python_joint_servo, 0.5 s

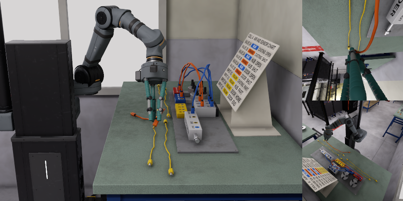R joints 76 49 20 99 -49 57 -160, -254 -438 985, -50 1 -86, 55 -77 -33, 18. Torso joints 684. Base. Camera -1540 -414 1444, 96 -1 -29, -1 -100 -1
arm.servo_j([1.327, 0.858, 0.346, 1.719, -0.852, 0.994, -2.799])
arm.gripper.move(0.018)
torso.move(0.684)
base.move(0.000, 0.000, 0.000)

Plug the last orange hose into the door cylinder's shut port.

arm.servo_j([1.376, 0.835, 0.316, 1.627, -0.544, 1.065, -2.767])
arm.gripper.move(0.000)
